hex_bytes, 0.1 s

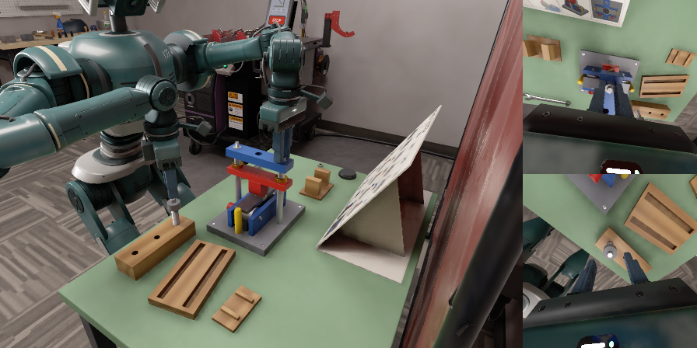R -197 379 619, 0 100 1, 38 1 -93, 50. L 49 314 651, 0 100 0, -59 0 -81, 17. Base. Camera 522, 1 49 87, 100 -1 0

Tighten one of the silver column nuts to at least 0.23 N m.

8008008008008008008C1800800800800800800FFA800800800
